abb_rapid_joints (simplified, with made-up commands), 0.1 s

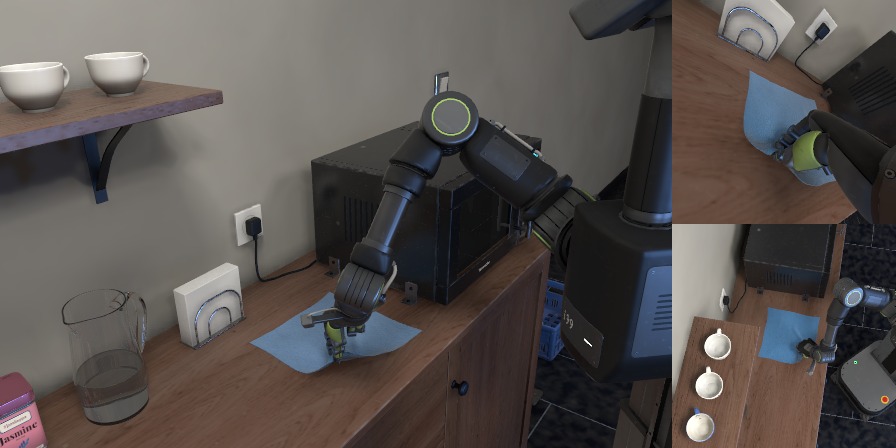R joints 137 27 15 114 92 62 -35, 441 -251 47, 0 4 -100, 14 -99 -4, 0, tips 17 46 111, 25 61 112, 7 59 113, -12 48 55, -26 46 51. Torso joints 802. Camera 514 641 690, -8 -92 -39, -99 10 -3
MoveAbsJ [136.6,27.4,14.8,114.1,92.1,62.1,-35.5], v10, fine, tool0;
g_MoveTo 0.0;
Set_thumb [17.0,46.4,111.4];
Set_index [24.8,60.6,112.3];
Set_middle [6.7,59.1,113.2];
Set_ring [-11.7,48.2,55.4];
Set_little [-25.8,45.7,51.3];
Set_torso [801.5];

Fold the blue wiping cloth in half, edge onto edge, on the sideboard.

MoveAbsJ [141.5,31.6,11.6,115.9,87.8,58.0,-45.2], v200, fine, tool0;
Set_thumb [18.0,58.4,106.4];
Set_index [24.0,55.5,111.5];
Set_middle [6.3,53.1,110.8];
Set_ring [-11.7,48.2,55.3];
Set_little [-25.6,45.8,51.2];
